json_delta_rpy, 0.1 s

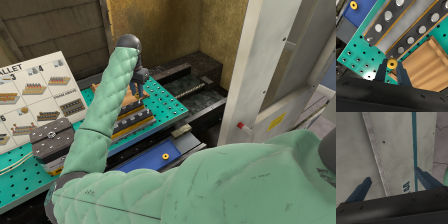R 240 -276 724, 81 8 -58, -57 -10 -81, 110. L 788 180 1042, 0 0 -100, 81 58 0, 24. Base. Camera 135 370 1568, 64 -32 -70, -49 -87 -4

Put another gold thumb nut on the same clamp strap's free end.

{"left": {"position": {"x": 0.5, "y": 0.3, "z": -2.6}, "grip": 0.00}}
